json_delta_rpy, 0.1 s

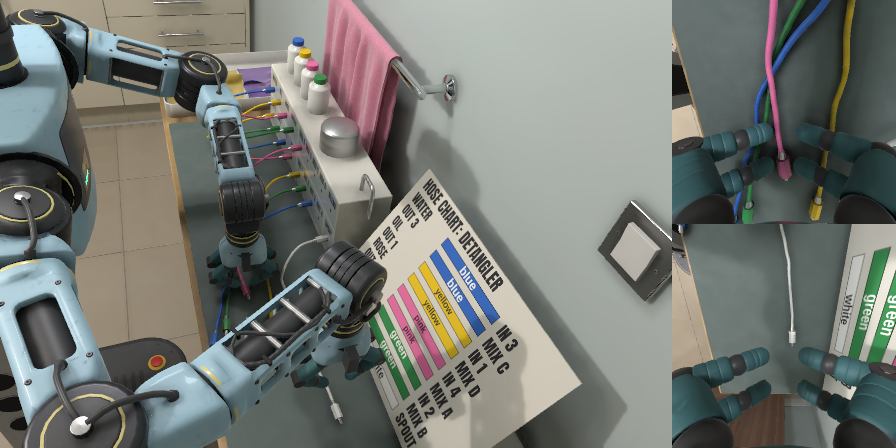R 417 -384 910, 0 0 -100, 100 0 0, 24, tips 19 -20 109, 19 20 109, -19 20 109, -19 -20 109. L 351 -86 796, 1 7 -100, 100 -8 0, 19, tips 19 18 109, 19 -17 109, -19 -17 109, -19 17 109. Base. Camera 224 -723 1590, 31 65 -69, 93 -34 10

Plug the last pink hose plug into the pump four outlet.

{"left": {"position": {"x": 0.1, "y": 0.1, "z": -1.3}}}
